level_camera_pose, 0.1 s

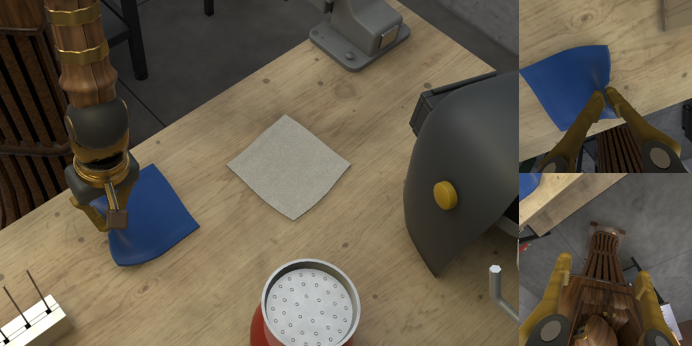R -459 551 604, 0 100 0, -100 0 6, 100. L -188 768 425, -10 99 -8, -80 -13 -59, 3. Camera 1711, 4 83 55, 100 -4 0
R385638401500600500400500506100 L453692356490599492420487441003

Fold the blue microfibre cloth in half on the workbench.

L460686361476596483423471444001
